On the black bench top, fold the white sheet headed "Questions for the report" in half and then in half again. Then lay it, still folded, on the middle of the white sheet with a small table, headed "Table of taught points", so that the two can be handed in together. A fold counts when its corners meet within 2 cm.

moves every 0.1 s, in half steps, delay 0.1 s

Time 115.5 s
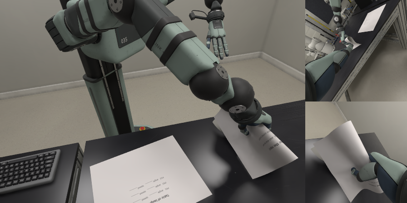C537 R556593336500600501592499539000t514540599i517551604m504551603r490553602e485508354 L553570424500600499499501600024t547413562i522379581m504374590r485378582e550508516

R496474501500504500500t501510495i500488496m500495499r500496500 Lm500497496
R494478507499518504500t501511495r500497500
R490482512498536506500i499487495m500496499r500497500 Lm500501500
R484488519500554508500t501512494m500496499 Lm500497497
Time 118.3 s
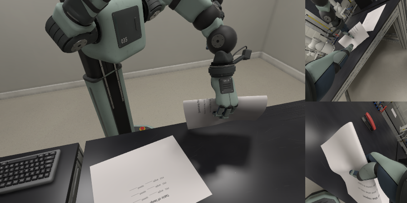C537 R542585351497596528510529405001t513533604i517547605m503548605r490543602e485488376 L553570424500600499499501600024t547413562i522379581m504373588r485378582e550508516

Lm500500499
R495498503506500500500 Lm500500499
R496498505515500500500t500501500
R496498507522500502500 Lm500501500
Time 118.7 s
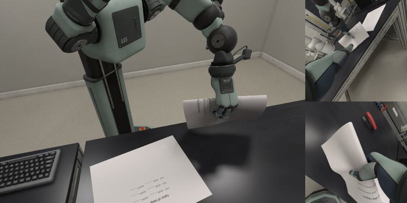C537 R542585352497594533510533406001t513533604i517547605m503548605r490542602e484488374 L553570424500600499499501600024t547413562i522379581m504374590r485378582e550508516

R497500512530500504500 Lm500497496
R496500515536500504500
R496500515539500503500
R496498515539500503500t500499500
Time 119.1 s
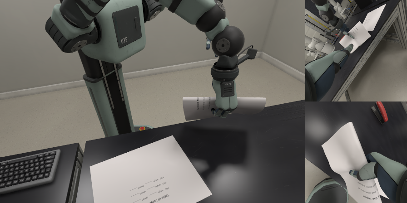C537 R541585356495584554509555417001t513534604i517547605m503548605r490543602e482490365 L553570424500600499499501600024t547413562i522379581m504374589r485378582e550508516

R495500517538500504500
R496500515538500504500
R496500515539500503500
R496500515539500503500t500501500 Lm500501500
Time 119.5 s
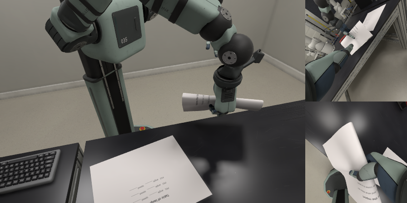C537 R541584360492566575507575435002t512533604i517547605m503548605r490542602e480496356 L553570424500600499499501600024t547413562i522379581m504374589r485378582e550508516

R495502517541500503500 Lm500497496
R497502518538500504500t500502500
R495502517538500504500t500501500
R497508512534500503500 Lm500497496
